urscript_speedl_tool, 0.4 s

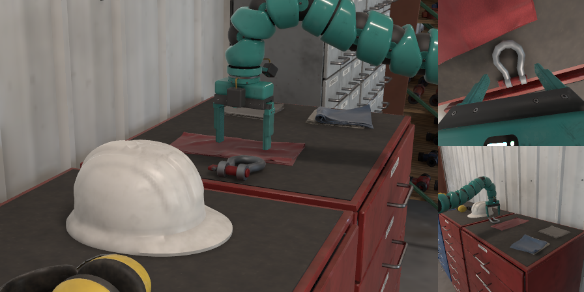R 52 389 1325, 0 100 0, 88 0 -48, 96. Camera 458, 0 29 96, 100 -1 0

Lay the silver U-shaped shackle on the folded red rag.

speedl(in_tool([-0.024, 0.000, 0.031, 0.00, 0.00, -0.02]), a=5)
rq_move(32)
